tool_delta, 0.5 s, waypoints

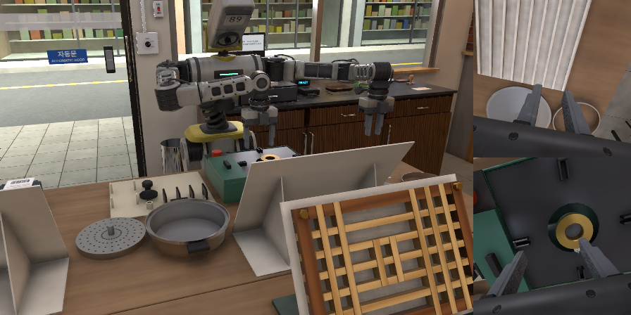R 72 427 1231, 0 100 0, 95 0 30, 76. L 476 410 1299, 0 100 -1, 95 0 30, 30. Base. Camera 564, 0 36 93, 100 1 0

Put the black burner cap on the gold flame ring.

R495296500501501505496 L500500500 B500500500
